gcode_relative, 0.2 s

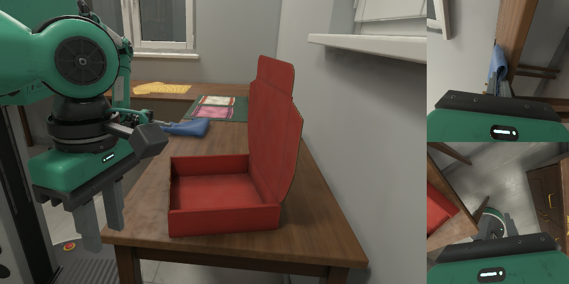R 419 -449 170, 0 0 -100, -34 -94 0, 30. L 356 361 20, 99 -10 -11, -11 1 -99, 7. Base. Camera 554 -714 404, 0 92 -39, 100 1 2

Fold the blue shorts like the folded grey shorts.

T2 G91 G1 X0.6 Y-0.1 Z1.6 A0.1 B-0.2 C0.2 S7.9
